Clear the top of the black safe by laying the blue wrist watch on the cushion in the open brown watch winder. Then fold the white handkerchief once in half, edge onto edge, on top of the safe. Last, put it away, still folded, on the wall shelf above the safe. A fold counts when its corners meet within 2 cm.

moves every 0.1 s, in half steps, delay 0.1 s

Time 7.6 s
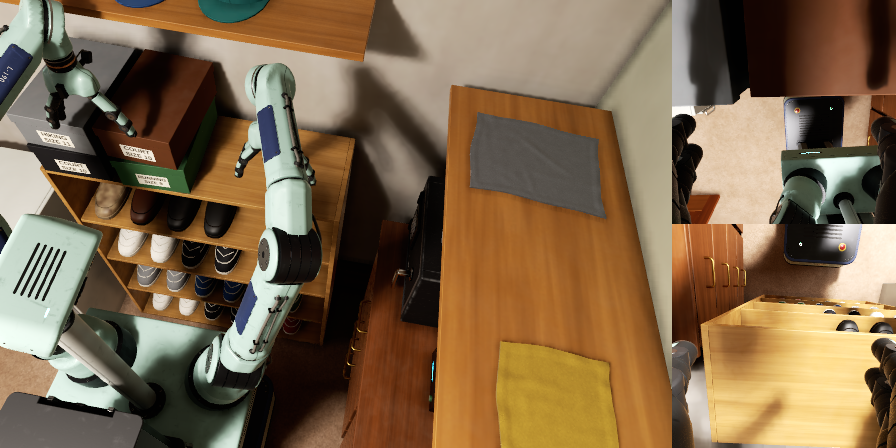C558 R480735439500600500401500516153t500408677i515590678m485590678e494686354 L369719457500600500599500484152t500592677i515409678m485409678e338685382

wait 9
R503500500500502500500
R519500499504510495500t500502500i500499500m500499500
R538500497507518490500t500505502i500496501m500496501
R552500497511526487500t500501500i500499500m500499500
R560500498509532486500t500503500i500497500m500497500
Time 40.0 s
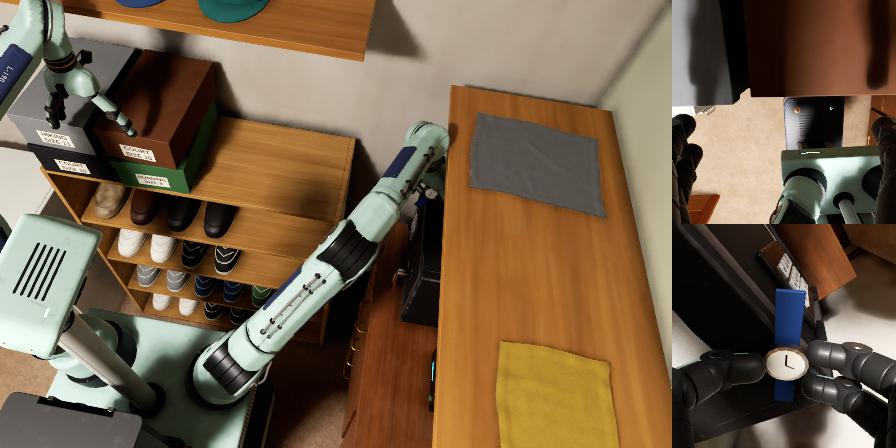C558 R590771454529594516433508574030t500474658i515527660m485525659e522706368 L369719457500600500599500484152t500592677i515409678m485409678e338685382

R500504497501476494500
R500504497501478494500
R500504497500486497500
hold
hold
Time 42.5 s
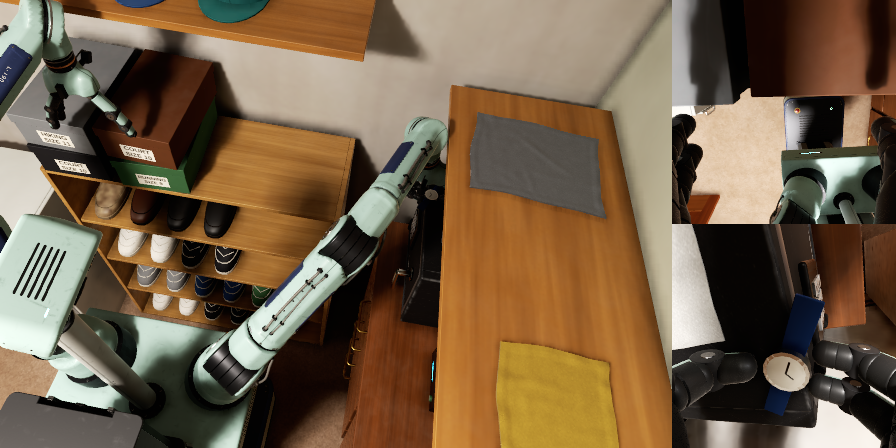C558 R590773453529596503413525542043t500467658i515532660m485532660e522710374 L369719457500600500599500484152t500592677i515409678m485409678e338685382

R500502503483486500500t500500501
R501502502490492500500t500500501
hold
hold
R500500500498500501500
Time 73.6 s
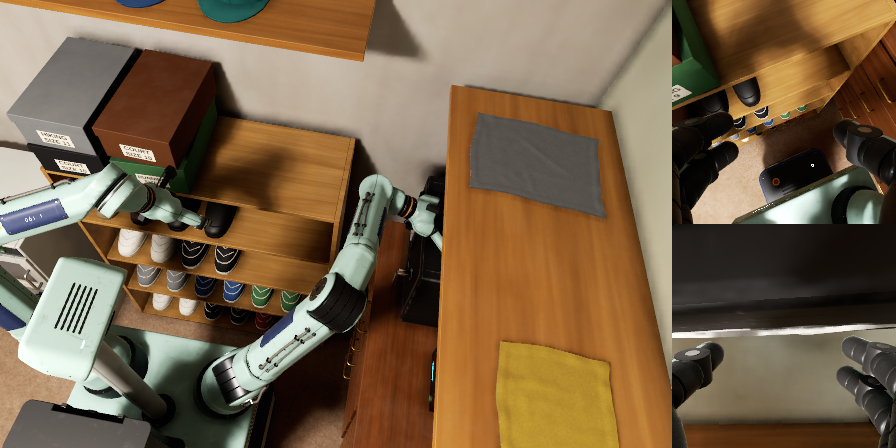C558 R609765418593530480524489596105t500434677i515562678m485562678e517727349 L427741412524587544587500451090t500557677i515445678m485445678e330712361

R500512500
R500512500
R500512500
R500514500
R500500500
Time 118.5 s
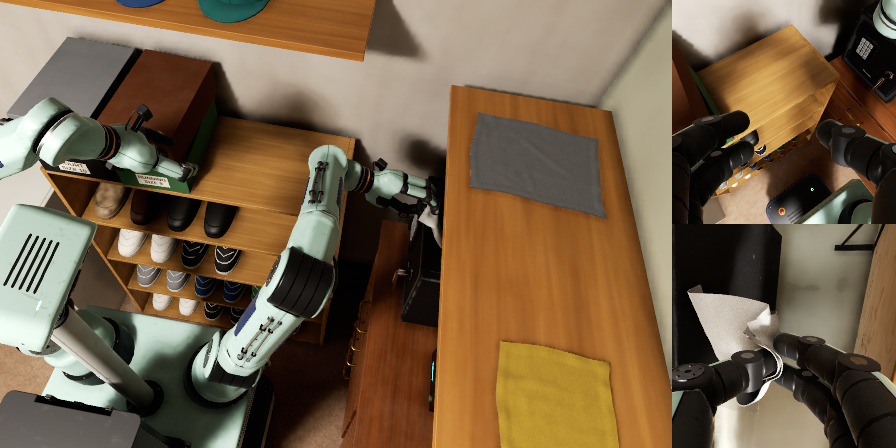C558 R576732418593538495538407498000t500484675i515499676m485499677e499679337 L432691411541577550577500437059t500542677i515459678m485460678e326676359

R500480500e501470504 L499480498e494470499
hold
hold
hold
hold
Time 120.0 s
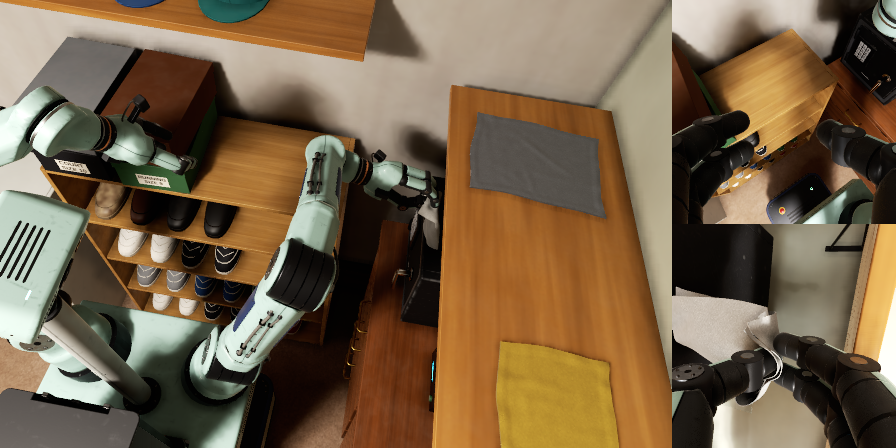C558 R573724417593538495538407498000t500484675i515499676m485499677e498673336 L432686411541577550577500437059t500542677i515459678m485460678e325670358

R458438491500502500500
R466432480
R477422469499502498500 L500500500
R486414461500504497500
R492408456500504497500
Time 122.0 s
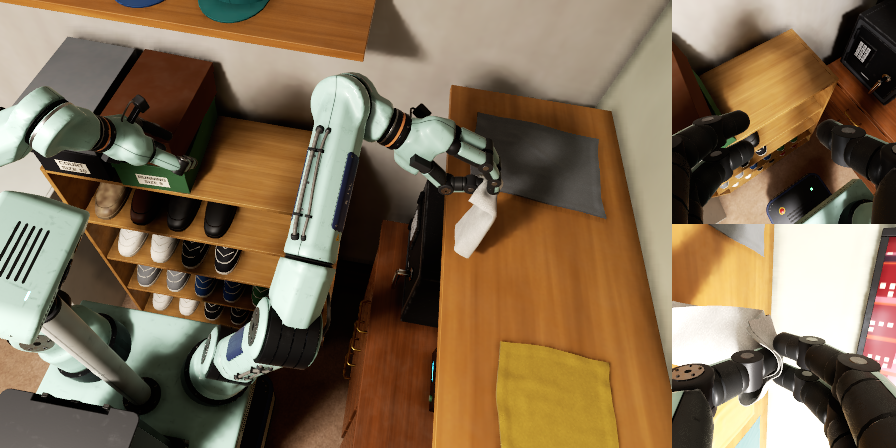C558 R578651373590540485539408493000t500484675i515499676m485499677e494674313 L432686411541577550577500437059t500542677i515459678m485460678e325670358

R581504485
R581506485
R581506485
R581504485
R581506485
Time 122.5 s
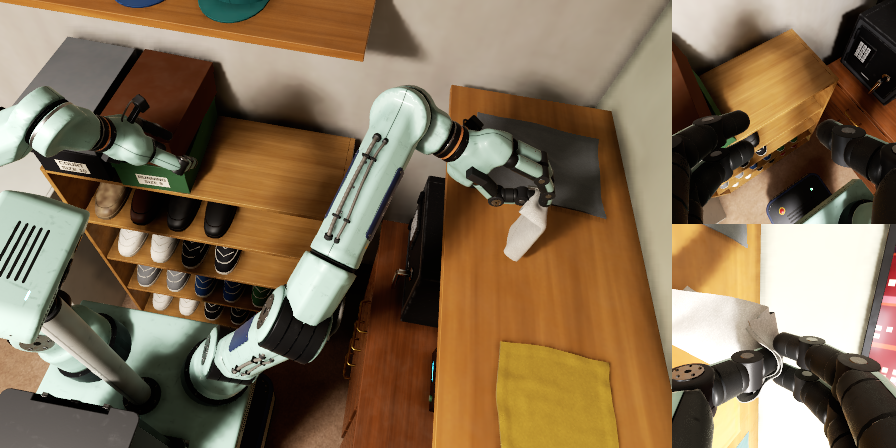C558 R602652368590540484540409493000t500484675i515499676m485499677e498674319 L432686411541577550577500437059t500542677i515459678m485460678e325670358

R581506485500498500500
R581506485
R581506485
R572512487
R559522489
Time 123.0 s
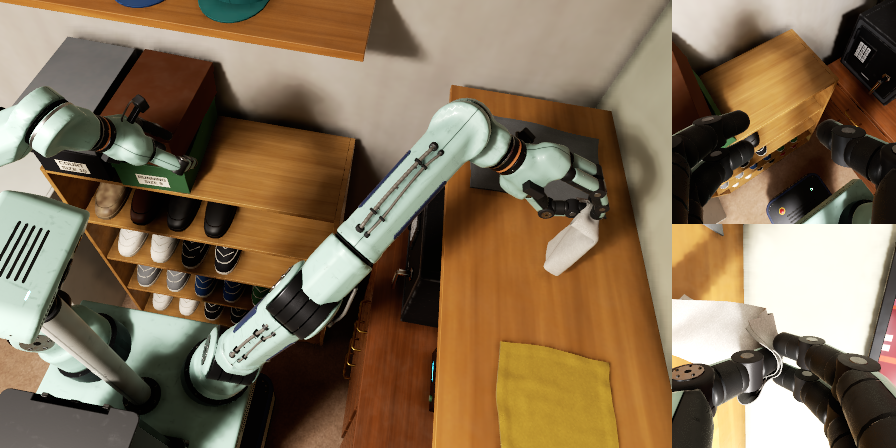C558 R622654364590541485541409493000t500484675i515499676m485499677e501674329 L432686411541577550577500437059t500542677i515459678m485460678e325670358

R530536493
R500548500
R478550507501498502500
R469548505502500503500e497504445
R466546508502500506500
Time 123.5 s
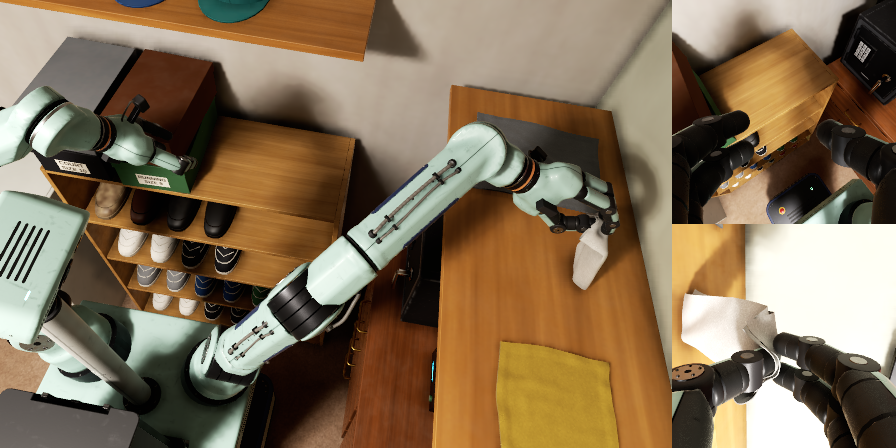C558 R627663363590541485540409494000t500484675i515499676m485499677e501674325 L432686411541577550577500437059t500542677i515459678m485460678e325670358

R462544508502500509500
R458540506501500512500
R455538506502500513500
R455538506502500513500
R454538509502500513500
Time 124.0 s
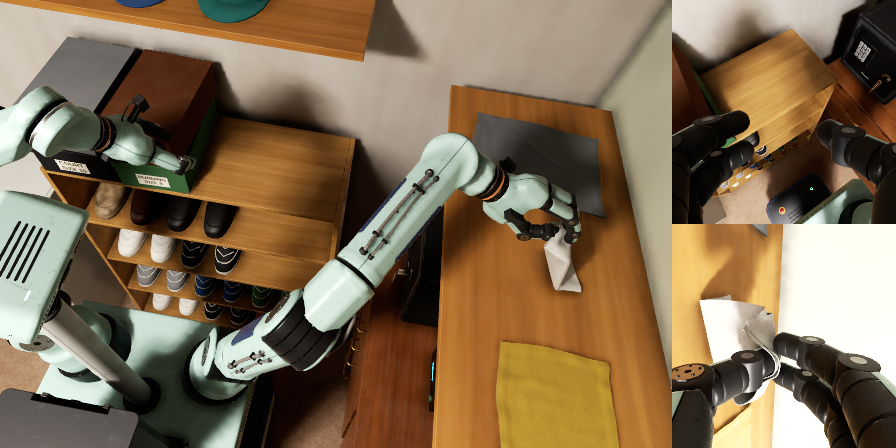C558 R615676365586548486548412492000t500484675i515499676m485499677e500676313 L432686411541577550577500437059t500542677i515459678m485460678e325670358

R454536509502500513500
R456534508502502513500
R458532506501502512500
R460532507501500512500
R463532507501500512500
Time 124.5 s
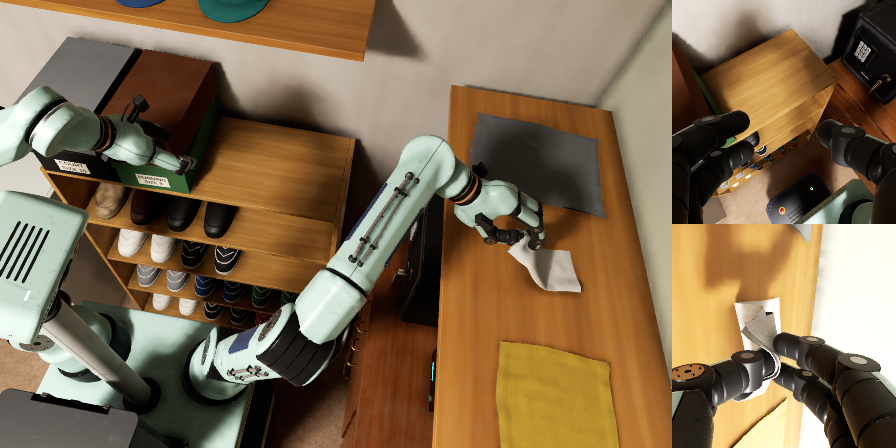C558 R604685367581557487556418491000t500484675i515499676m485499677e498676308 L432686411541577550577500437059t500542677i515459678m485460678e325670358

R462532506501500512500
R460530507503500510500
R460530507502500509500e502504486
R462530506500500510500e503504488
R463532507501500512500
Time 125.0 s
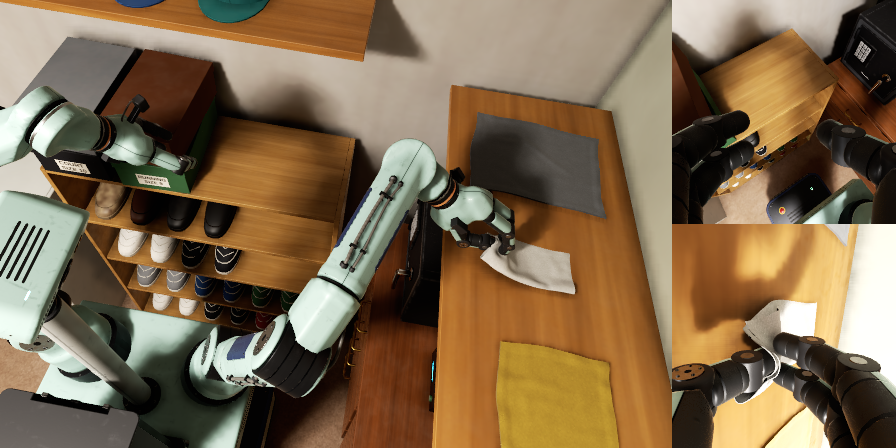C558 R593693369576564488563423490000t500484675i515499676m485499677e497677304 L432686411541577550577500437059t500542677i515459678m485460678e325670358

R468528506502500509500
R472522506502500506500
R484512502501500504500
hold
hold
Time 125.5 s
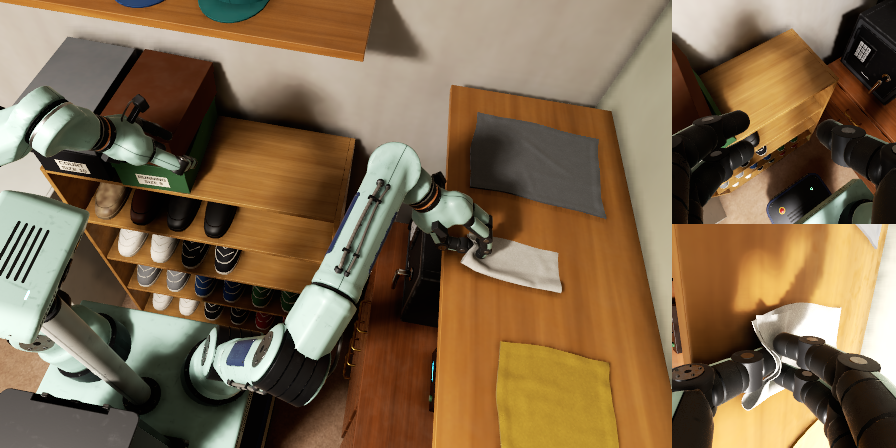C558 R586699370572568489567427489000t500484675i515499676m485499677e497677302 L432686411541577550577500437059t500542677i515459678m485460678e325670358

hold
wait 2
Rt500515494i500490495m500491495
R500498500t500509497i500500498m500501498
Rt500503501i500510501m500511501
Rt500501502i500513502m500513502
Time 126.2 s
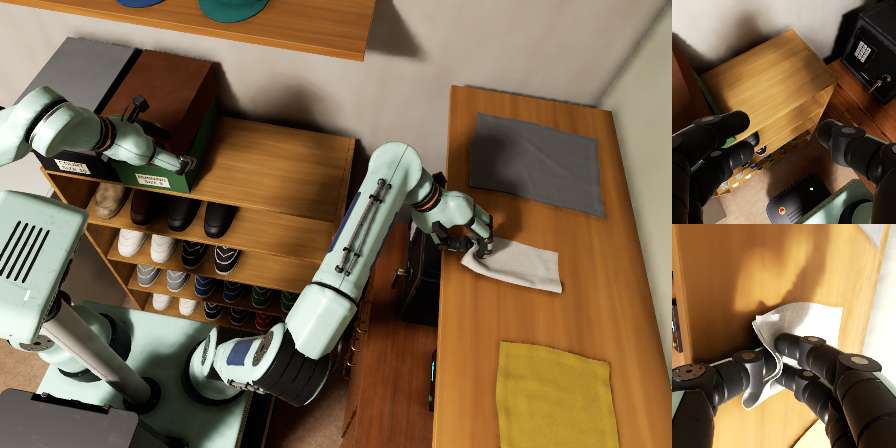C558 R587699370572568488567427489000t500486675i515501676m485501676e497677303 L432686411541577550577500437059t500542677i515459678m485460678e325670358

Rt500499502i500513502m500513502
Rt500499501i500506501m500506501
Rt500497500i500505500m500505500
R500498500t500499500i500499500m500500499
R498496501t500496500i500503500m500503500
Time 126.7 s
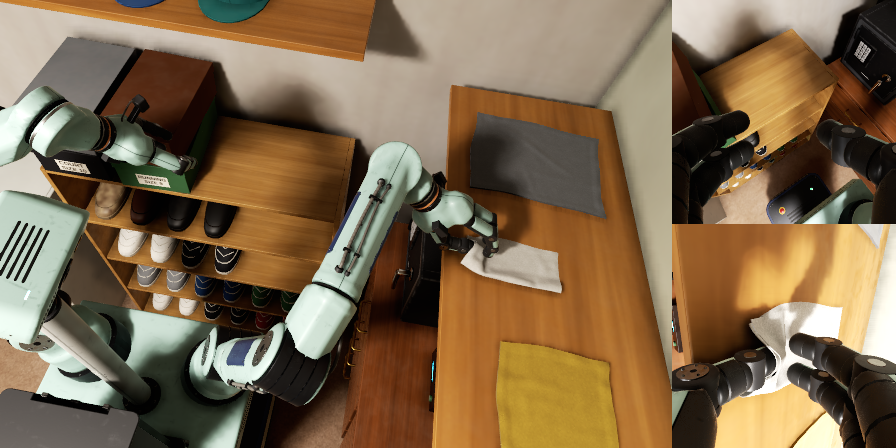C558 R587699370572568488567427489007t500485676i515514678m485514678e497677303 L432686411541577550577500437059t500542677i515459678m485460678e325670358

R497496502t500499500i500501500m500501500
R494494502t500496500i500504500m500504500
R491494502t500498500i500502500m500502500
R486496501t500496500i500504500m500504500
R480496503i500502500m500502500
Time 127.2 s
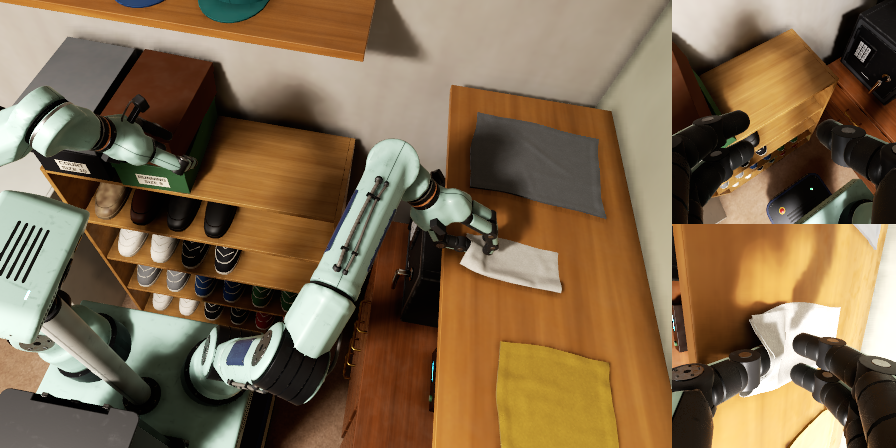C558 R585698370572568489567427489014t500481677i515517678m485517678e497677303 L432686411541577550577500437059t500542677i515459678m485460678e325670358

R474496505t500497500i500504500m500504500
R469496505t500498500i500502500m500502500
R465496506t500497500i500504500m500504500
R462496506i500502500m500502500
R460494507t500497500i500504500m500503500
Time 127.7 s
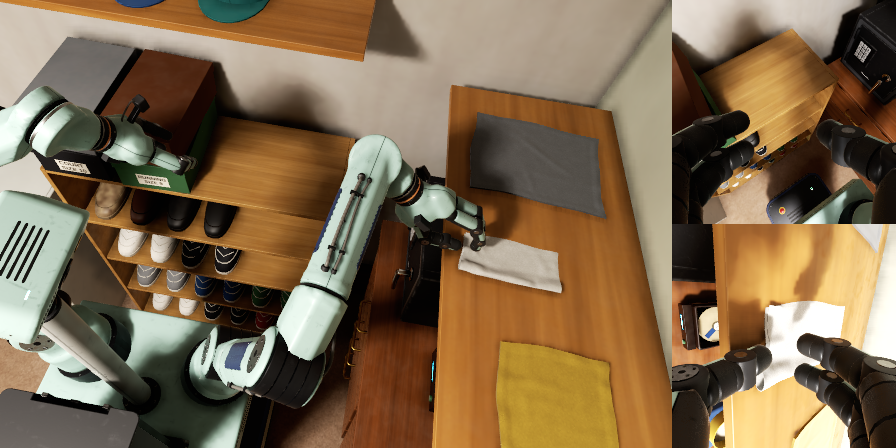C558 R577697371572568489567427489022t500477677i515521678m485522678e495677301 L432686411541577550577500437059t500542677i515459678m485460678e325670358

R459490508i500502500
R454482509t500497500i500503500m500503500
R444472509m500502500
R435464510t500497500i500503500m500504500
R432460513i500501500m500502500e491492514
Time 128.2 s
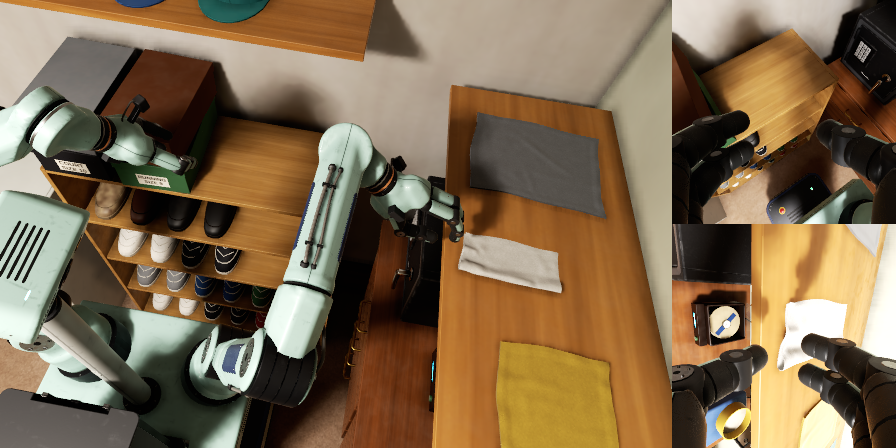C558 R564692373572568489567427489029t500473677i515525678m485525678e492676301 L432686411541577550577500437059t500542677i515459678m485460678e325670358

R435462513t500497500i500503500m500503500
R439464512i500501500m500501500
R449470508t500497500i500504500m500503500
R462478506t500494500i500506500m500506500
R481490504t500493500i500508500m500508500
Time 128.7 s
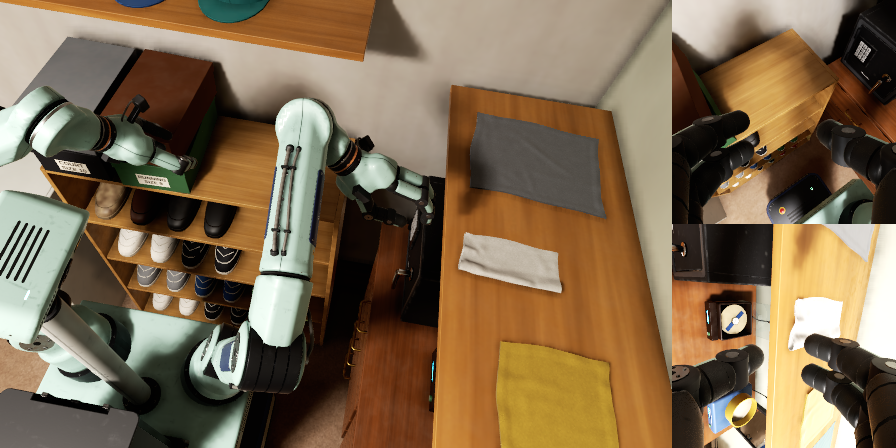C558 R548682376572568489567427489038t500469677i515529678m485529678e488674305 L432686411541577550577500437059t500542677i515459678m485460678e325670358

R494496502
hold
hold
R500500500
hold
hold
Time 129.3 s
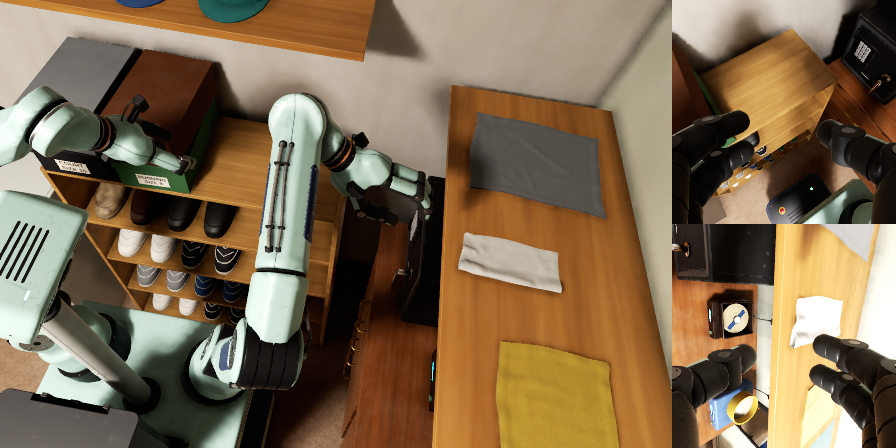C558 R547682376572568488567427489050t500463677i515535678m485536678e488674305 L432686411541577550577500437059t500542677i515459678m485460678e325670358

hold
hold
hold
hold
hold
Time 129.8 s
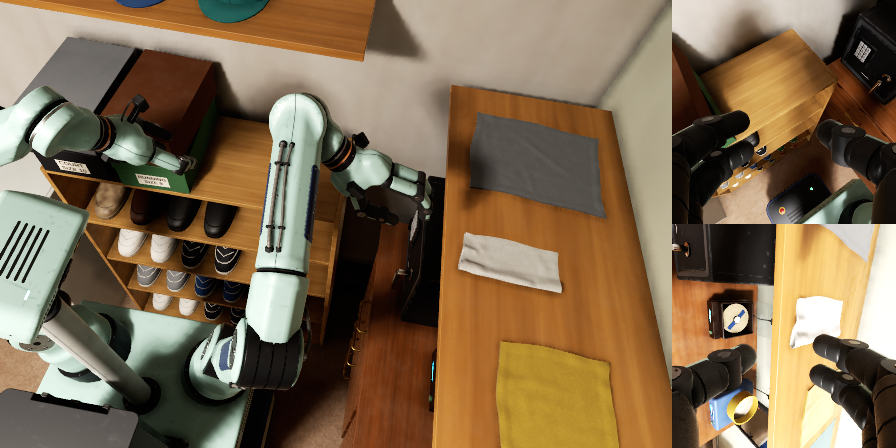C558 R547682376572568488567427489050t500463677i515535678m485536678e488674305 L432686411541577550577500437059t500542677i515459678m485460678e325670358

hold
hold
hold
hold
hold
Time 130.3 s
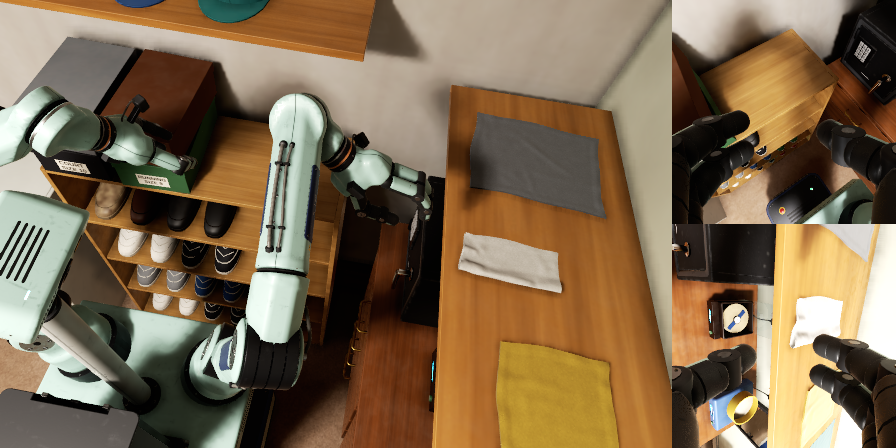C558 R547682376572568488567427489050t500463677i515535678m485536678e488674305 L432686411541577550577500437059t500542677i515459678m485460678e325670358

done
